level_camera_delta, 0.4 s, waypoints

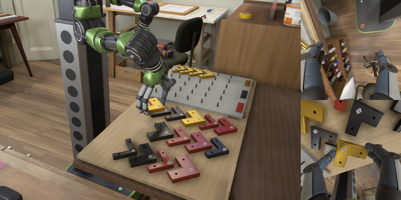R 28 447 784, -1 100 -1, -70 -1 -72, 73, tips 0 -45 146, 12 43 147, -12 48 147. L -5 464 1380, 19 96 -19, -76 27 59, 126, tips 0 75 145, 12 -74 147, -12 -74 147. Base. Camera 1420, 2 48 88, 100 -3 0

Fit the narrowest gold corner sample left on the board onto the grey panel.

R608502626501503498485t500506500i500497500m500491500 L500500500500500500500 B500500500
